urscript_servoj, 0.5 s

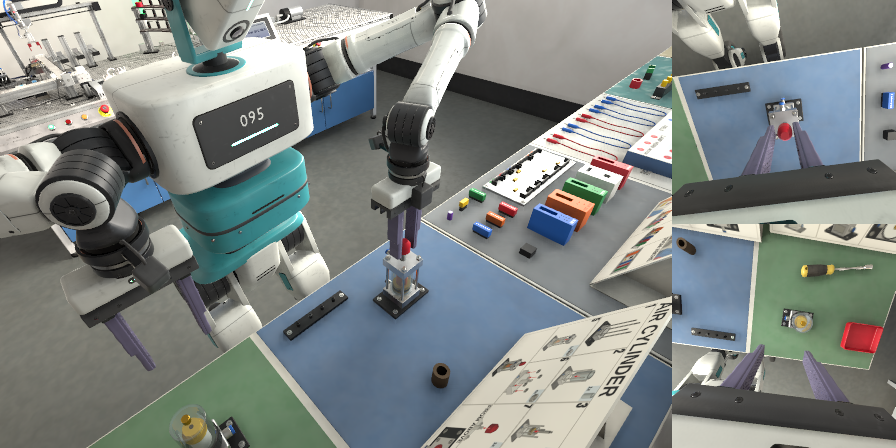R joints 139 73 -121 134 -70 92 63, 304 -288 233, 0 0 -100, -8 -100 0, 71. L joints 119 34 -120 118 -74 69 70, 382 134 158, 1 0 -100, 8 100 0, 33. Torso joints 335. Base. Camera 696 -318 684, -57 51 -65, 71 70 -7
servoj([2.4183, 1.2680, -2.1177, 2.3405, -1.2160, 1.6074, 1.0951]) # right
rq_move(113) # right
servoj([2.0779, 0.5960, -2.0878, 2.0632, -1.2922, 1.1987, 1.2267]) # left
rq_move(189) # left
set_torso([0.335])
set_base([0.000, 0.000, 0.0000])

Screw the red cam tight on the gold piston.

servoj([2.0844, 0.5918, -2.0943, 2.0617, -1.2866, 1.1940, 1.3606]) # left
rq_move(255) # left
